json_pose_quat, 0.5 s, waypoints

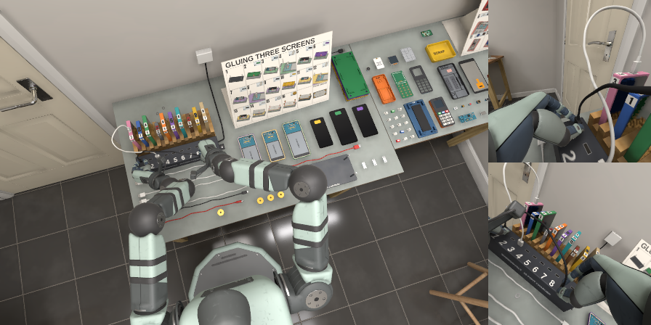R 559 -20 157, 0 26 -96, 100 0 0, 1, tips 13 29 104, 13 48 105, 6 38 53, -8 36 47. L 621 204 80, 80 0 -61, 0 -100 0, 3, tips 16 -28 104, 13 -50 106, 5 -38 53, -8 -36 47. Base. Camera 215 -50 1253, 25 -9 -96, -28 -96 2
{"right": {"position": [0.559, -0.020, 0.157], "rotation": [0.094, -0.700, -0.702, -0.095], "gripper": 0.001, "thumb": [0.013, 0.029, 0.104], "index": [0.013, 0.048, 0.105], "middle": [0.006, 0.038, 0.053], "ring": [-0.008, 0.036, 0.047]}, "left": {"position": [0.621, 0.204, 0.080], "rotation": [0.001, -0.896, 0.001, -0.444], "gripper": 0.003, "thumb": [0.016, -0.028, 0.104], "index": [0.013, -0.050, 0.106], "middle": [0.005, -0.038, 0.053], "ring": [-0.008, -0.036, 0.047]}, "base": [0.000, 0.000, 0.000]}

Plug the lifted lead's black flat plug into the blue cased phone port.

{"right": {"position": [0.559, -0.019, 0.157], "rotation": [0.094, -0.700, -0.702, -0.094], "gripper": 0.000, "thumb": [0.013, 0.036, 0.102], "index": [0.014, 0.040, 0.103], "ring": [-0.008, 0.035, 0.048]}, "left": {"position": [0.622, 0.202, 0.072], "rotation": [-0.001, -0.900, -0.002, -0.437], "gripper": 0.001, "thumb": [0.017, -0.063, 0.085], "index": [0.021, -0.015, 0.084], "ring": [-0.008, -0.035, 0.048]}}
